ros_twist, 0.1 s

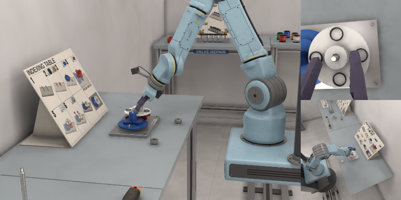R 523 -8 881, 62 1 -78, 11 -99 7, 44. Base. Camera 82 1655 1387, 23 -93 -28, -97 -23 -2

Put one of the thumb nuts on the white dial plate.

twist: {linear: {x: -0.069, y: -0.001, z: 0.025}, angular: {x: -0.62, y: 0.27, z: 0.87}}
gripper: {position: 0.044}
cmd_vel: {linear: {x: 0.000, y: 0.000}, angular: {z: 0.00}}
